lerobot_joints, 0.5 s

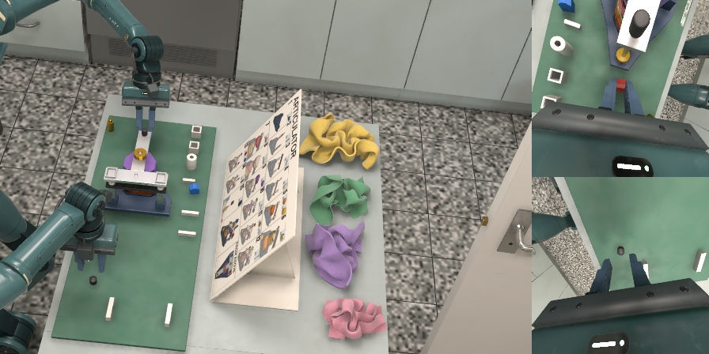R joints 82 56 -84 120 -95 92 -28, 391 -219 73, 0 0 -100, 100 1 0, 32. L joints 81 60 -87 108 -79 65 -42, 441 185 65, 4 -45 -89, -100 -8 0, 15. Torso joints 384. Base. Camera 672 -1226 1543, 4 66 -75, 99 6 10
{"right_j1.pos": 81.8, "right_j2.pos": 56.5, "right_j3.pos": -84.1, "right_j4.pos": 119.6, "right_j5.pos": -94.6, "right_j6.pos": 91.5, "right_j7.pos": -27.7, "right_grip.pos": 29, "left_j1.pos": 80.5, "left_j2.pos": 60.4, "left_j3.pos": -87.2, "left_j4.pos": 108.3, "left_j5.pos": -78.6, "left_j6.pos": 65.2, "left_j7.pos": -41.6, "left_grip.pos": 14, "t1.pos": 384.4, "forward.pos": 0.0, "left.pos": 0.0, "turn_left.pos": 0.0}

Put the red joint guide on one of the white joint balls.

{"right_j1.pos": 81.7, "right_j2.pos": 56.5, "right_j3.pos": -84.1, "right_j4.pos": 119.6, "right_j5.pos": -94.7, "right_j6.pos": 91.5, "right_j7.pos": -27.8, "right_grip.pos": 29, "left_j1.pos": 90.3, "left_j2.pos": 61.5, "left_j3.pos": -82.2, "left_j4.pos": 112.5, "left_j5.pos": -69.6, "left_j6.pos": 76.1, "left_j7.pos": -39.2, "left_grip.pos": 0, "t1.pos": 384.9, "forward.pos": -0.1, "left.pos": -0.2, "turn_left.pos": 0.0}
